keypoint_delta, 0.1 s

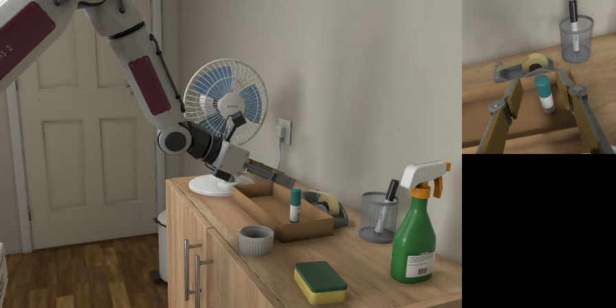R 119 277 961, 85 42 31, 34 0 -94, 49. Camera 409, 0 22 97, 100 -1 0

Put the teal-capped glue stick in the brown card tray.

R476460491497500509504500488
